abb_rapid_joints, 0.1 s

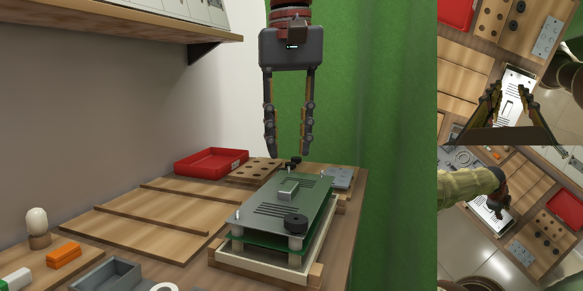R joints 25 12 36 95 -1 38 79, 507 -225 942, -1 0 -100, -97 23 1, 37. Torso joints 255. Camera 705 249 1056, -16 -96 -22, -98 18 -3
MoveAbsJ [25.1,12.0,35.9,94.5,-0.8,37.9,78.7], vmax, fine, tool0;
g_MoveTo 37.5;
Set_torso [255.0];

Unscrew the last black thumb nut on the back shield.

MoveAbsJ [19.5,11.8,36.0,94.8,0.4,37.7,109.3], vmax, fine, tool0;
